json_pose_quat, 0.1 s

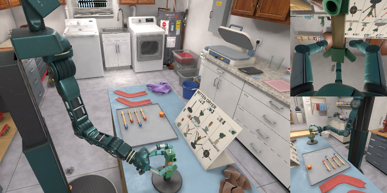R 385 -466 180, 92 -39 -2, 35 79 50, 80, tips 0 -42 152, 35 20 152, -54 31 153. Base. Camera 7 -872 834, 45 73 -52, 85 -52 1
{"arm": {"position": [0.385, -0.466, 0.180], "rotation": [0.698, 0.318, 0.640, 0.041], "gripper": 0.080, "thumb": [0.000, -0.042, 0.152], "index": [0.035, 0.020, 0.152], "middle": [-0.054, 0.031, 0.153]}, "base": [0.000, 0.000, 0.000]}

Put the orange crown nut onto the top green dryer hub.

{"arm": {"position": [0.386, -0.466, 0.181], "gripper": 0.107, "thumb": [0.000, -0.057, 0.153], "index": [0.049, 0.028, 0.152], "middle": [-0.063, 0.036, 0.153]}}
